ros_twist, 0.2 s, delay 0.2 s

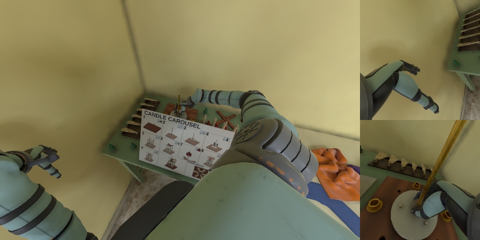R 481 -416 67, -7 41 -91, 99 17 0, 14, tips 12 24 104, 20 50 105, 5 53 105. L 441 154 264, 0 0 -100, -100 0 0, 81, tips 13 10 103, 18 -89 104, 3 -90 105. Base. Head -41 49. Camera 72 -54 667, 47 -43 -77, -66 -75 3

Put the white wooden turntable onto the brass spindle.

right_twist: {linear: {x: 0.000, y: 0.000, z: 0.000}, angular: {x: 0.00, y: 0.00, z: 0.00}}
right_gripper: {position: 0.013}
right_thumb: {thumb_x: 0.000, thumb_y: -0.038, thumb_z: 0.010}
right_index: {index_x: 0.005, index_y: 0.007, index_z: 0.003}
right_middle: {middle_x: -0.003, middle_y: 0.013, middle_z: 0.004}
left_twist: {linear: {x: 0.000, y: 0.000, z: 0.000}, angular: {x: 0.00, y: 0.00, z: 0.00}}
left_gripper: {position: 0.081}
left_thumb: {thumb_x: 0.000, thumb_y: 0.000, thumb_z: 0.000}
left_index: {index_x: 0.000, index_y: 0.000, index_z: 0.000}
left_middle: {middle_x: 0.000, middle_y: 0.000, middle_z: 0.000}
cmd_vel: {linear: {x: 0.000, y: 0.000}, angular: {z: 0.00}}
head: {pan: 0.00, tilt: 0.00}
